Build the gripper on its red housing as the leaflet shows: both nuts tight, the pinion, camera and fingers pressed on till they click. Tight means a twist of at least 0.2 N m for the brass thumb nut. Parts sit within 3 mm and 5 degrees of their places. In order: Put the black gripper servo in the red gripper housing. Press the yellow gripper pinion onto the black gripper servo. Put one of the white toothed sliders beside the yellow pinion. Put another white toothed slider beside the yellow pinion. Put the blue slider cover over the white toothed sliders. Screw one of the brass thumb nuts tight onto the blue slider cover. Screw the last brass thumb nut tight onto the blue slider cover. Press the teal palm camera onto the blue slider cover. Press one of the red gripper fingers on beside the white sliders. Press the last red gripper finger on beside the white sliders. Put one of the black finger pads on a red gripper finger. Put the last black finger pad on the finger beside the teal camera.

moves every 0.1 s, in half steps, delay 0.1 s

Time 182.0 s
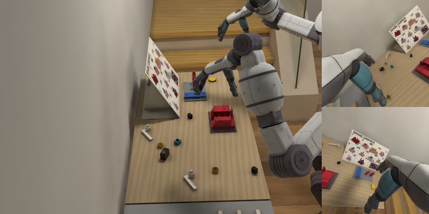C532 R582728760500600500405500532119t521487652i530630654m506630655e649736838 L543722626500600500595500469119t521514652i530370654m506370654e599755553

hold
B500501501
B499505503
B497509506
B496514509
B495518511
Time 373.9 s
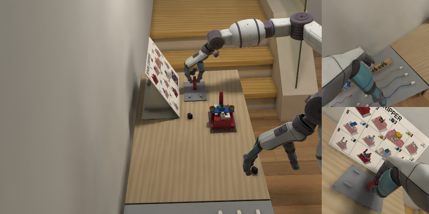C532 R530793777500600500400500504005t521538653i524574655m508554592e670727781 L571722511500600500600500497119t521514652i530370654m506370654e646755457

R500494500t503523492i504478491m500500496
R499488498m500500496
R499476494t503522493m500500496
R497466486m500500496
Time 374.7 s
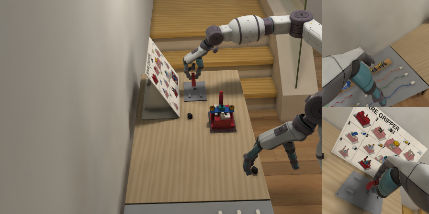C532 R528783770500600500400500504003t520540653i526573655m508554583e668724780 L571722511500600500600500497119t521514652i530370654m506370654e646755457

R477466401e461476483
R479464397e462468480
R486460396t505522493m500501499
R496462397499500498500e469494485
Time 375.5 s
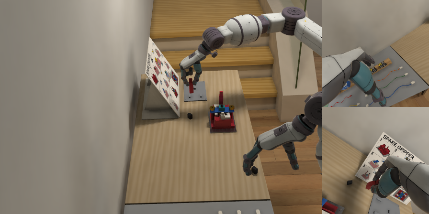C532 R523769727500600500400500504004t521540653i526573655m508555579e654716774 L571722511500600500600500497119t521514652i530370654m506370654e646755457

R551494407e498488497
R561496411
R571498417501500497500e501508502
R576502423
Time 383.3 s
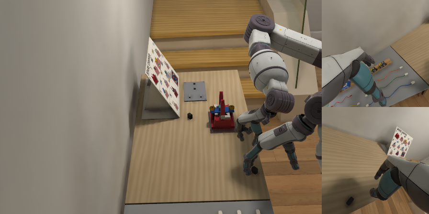C532 R575781617500600500428500569020t521529653i523586654m509554593e599697707 L571722511500600500600500497119t521514652i530370654m506370654e646755457

R519548439500524500500e480488402
R512532456500516500500e485502433
R508520473499508498500e490510462
R502508487497504499500e496508484
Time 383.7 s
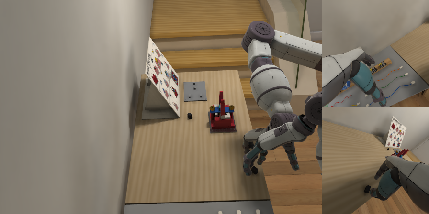C532 R579792603500600501441500581020t521529653i523586654m509554593e593696686 L571722510500600500600500497119t521514652i530370654m506370654e646755457

hold
R500500500500500500500
hold
R500502500
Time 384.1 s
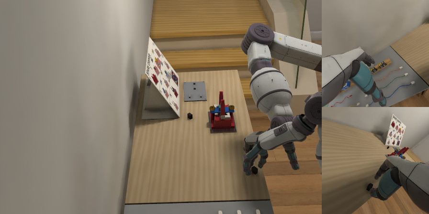C532 R579793602500600500443500582020t521529653i523586654m509554593e593697684 L571722511500600500600500497119t521514652i530370654m506370654e646755457

R500510500
R500518500
R500528500
R500536500500498500500
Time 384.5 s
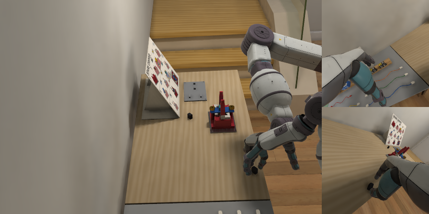C532 R579795601500600500443500582020t521529653i523586654m509554593e592699683 L571722511500600500600500497119t521514652i530370654m506370654e646755457

R498534501
R500524500t501502500
R500516500t500505500i500497500
R500512500
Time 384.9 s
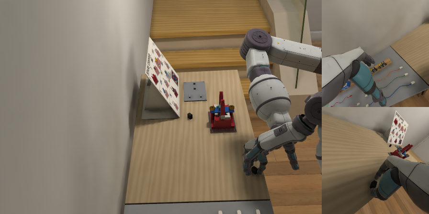C532 R579802601500600500442500582020t521530653i523586654m509554593e591703682 L571722511500600500600500497119t521514652i530370654m506370654e646755457

Rt500504500i500497500
R500502500t500503500i500497500
Rt500503500i500497500
Rt500503500i500496500
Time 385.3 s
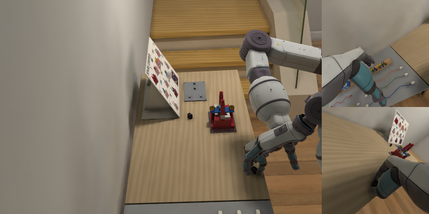C532 R579803601500600500442500582013t521535653i523583654m509554593e590704682 L571722511500600500600500497119t521514652i530370654m506370654e646755457

Rt500504500
Ri501496500
Rt500504500
Rt500502500i500498500
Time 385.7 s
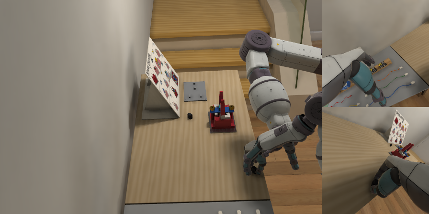C532 R579803601500600500442500582008t522538653i523579655m509554593e590704682 L571722511500600500600500497119t521514652i530370654m506370654e646755457

Rt501508498i501493498m500500497
Rt501513496i502487496m500499496
Rt501515495i502485495
Rt501516495i502485495m500500496
Rm500500496
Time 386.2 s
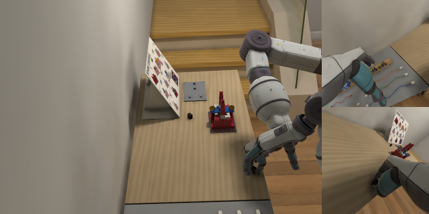C532 R579803601500600500442500582005t521540653i524578654m509554590e590704682 L571722511500600500600500497119t521514652i530370654m506370654e646755457

Rm500500496
Rt502515496i502485496m500500496
hold
R500494500m500500496
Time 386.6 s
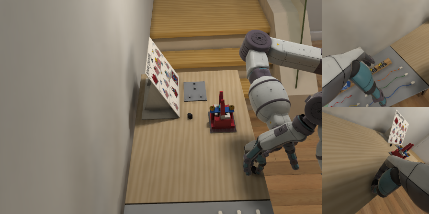C532 R579803601500600500442500582005t521540653i523578654m509554585e590704682 L571722511500600500600500497119t521514652i530370654m506370654e646755457

R500486500
R498470508500496500500m500500497e510474513
R495456519500492500500e516464528
R488442536500488500500t503515495m500501498e523458554
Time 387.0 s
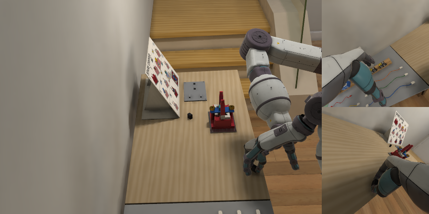C532 R579800602500600500441500581005t521540653i523578655m509554581e591702683 L571722510500600500600500497119t521514652i530370654m506370654e646755457

R483434551500482500500e531456577
R480426564500476500500e541454598
R481424572500474500500e550456607
R482424579500474500500e559462614
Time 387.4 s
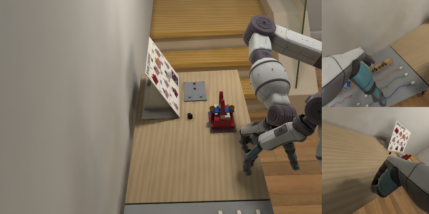C532 R576786612500600500431500572005t522541653i523578655m509555579e598692699 L571722510500600500600500497119t521514652i530370654m506370654e646755457

R480428580500474500500e564472615
R478432581500472500500e568488618
R479438582500472500500e562526624
R480450587500474500500e561548622
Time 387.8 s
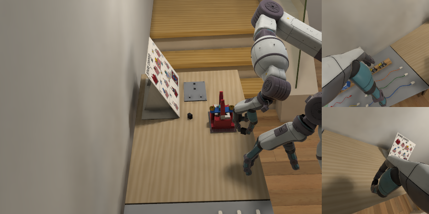C532 R571770630500600500417500556005t522541653i523578655m509555579e612686724 L571722510500600500600500497119t521514652i530370654m506370654e646755457

R477462591498474501500e564562615
R475476594498474501500e574560612
R472488602500474500500
R471494605500472500500
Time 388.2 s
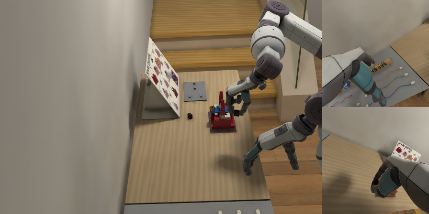C532 R566761650500600500408500538005t522541653i523578655m509555579e627698750 L571722511500600500600500497119t521514652i530370654m506370654e646755457

R472500602498472501500e590550583
R473504600498474501500e587544571
R475506594500478500500e578540558
R480508575500482500500e560536542
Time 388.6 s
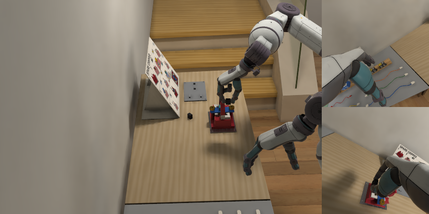C532 R560761672500600499402500518005t522541653i523578655m509555579e646708768 L571722511500600500600500497119t521514652i530370654m506370654e646755457

R486510553498486501500e542528527
R491512530e529514518
R498510513501498502500e510506506
hold
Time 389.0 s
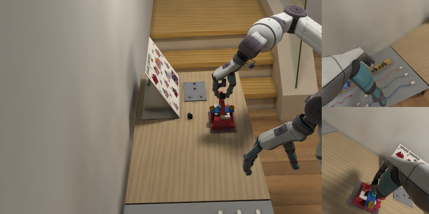C532 R557763685500600499400500508005t522541653i523578655m509555579e656714774 L571722511500600500600500497119t521514652i530370654m506370654e646755457

hold
hold
R500502500500498500500
R499504503
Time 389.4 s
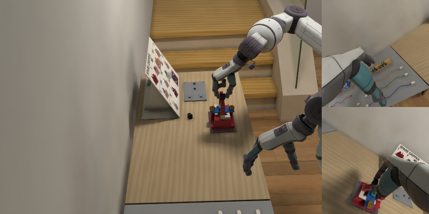C532 R557763685500600500400500508005t522541653i523578655m509555579e656714775 L571722511500600500600500497119t521514652i530370654m506370654e646755457

R499508507500498500500
R498510505
R501510502
R502510499
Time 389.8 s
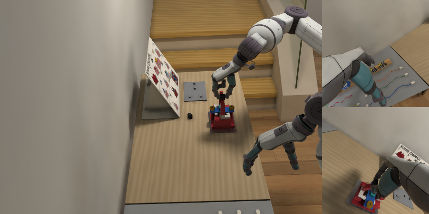C532 R557765686500600500400500506005t522541653i523578655m509555579e657715775 L571722511500600500600500497119t521514652i530370654m506370654e646755457

R500510500
R500510500
R500510500
R500510500500498500500
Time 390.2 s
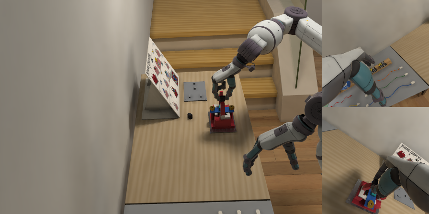C532 R557767686500600500400500506005t522541653i523578655m509555579e657716775 L571722511500600500600500497119t521514652i530370654m506370654e646755457

R500510500
R500510500
R500510500
R500510500
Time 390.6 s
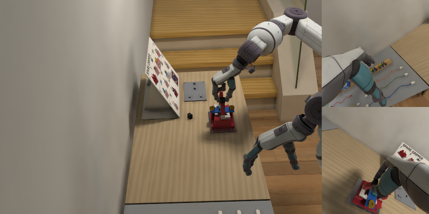C532 R557769686500600500400500505005t522541653i523578655m509555579e657717775 L571722511500600500600500497119t521514652i530370654m506370654e646755457

R500510500
hold
R500504500
hold
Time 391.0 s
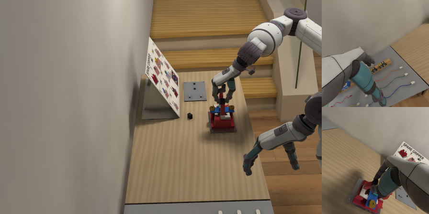C532 R557770686500600500400500505005t522541653i523578655m509555579e657718776 L571722511500600500600500497119t521514652i530370654m506370654e646755457

hold
Rt501508498i501491498
R500502500t500501500i500499500
Rt500499500i500501500
hold
Rt500499500i500501500
Ri500501500
Rt500497500i499503500
hold
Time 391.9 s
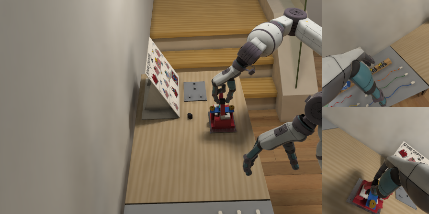C532 R557771686500600500400500505009t521538653i523580655m509555579e657718775 L571722511500600500600500497119t521514652i530370654m506370654e646755457

hold
Rt500498500m500499506
R500498500m500498509
R500492500t500498500m500498509
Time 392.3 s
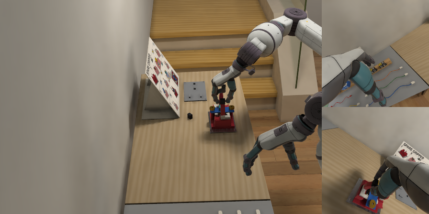C532 R557771686500600500400500505013t521535653i523583655m509554582e657718775 L571722511500600500600500497119t521514652i530370654m506370654e646755457

R498486501t500498500i500501500m500500503
R493476504500504500500m500500503
R484466509500508500500t501498500i500501500m500500503e494480494
R467460518500516500500t501497501i500502500m500500503
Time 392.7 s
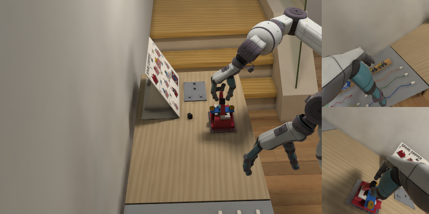C532 R556767687500600499400500507015t521533653i523584655m509553589e657717775 L571722511500600500600500497119t521514652i530370654m506370654e646755457

R446460530500524500500i500501500m500501502
R427470541500532500500t500497500i500503500m500501502
R414486548502538499500e451480470
R417506548502540499500e450482468
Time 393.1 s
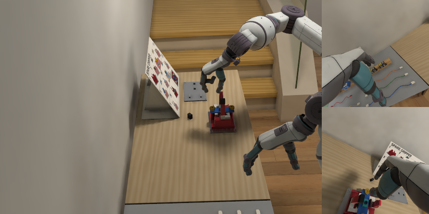C532 R543759694500600499404500527019t522530653i523586655m509554592e651713772 L571722511500600500600500497119t521514652i530370654m506370654e646755457

R425526546501542502500e454492471
R437550539501542502500
R449572531503540501500
R457590522503540501500e451518470
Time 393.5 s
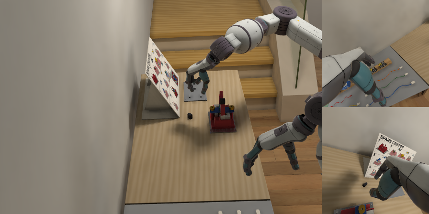C532 R528766703501600498417502555021t521529653i523587655m509554592e641711765 L571722511500600500600500497119t521514652i530370654m506370654e646755457

R469602517503540501500
R476596514503536501500
R479580512504532503500
R484558509503522501500e473518481
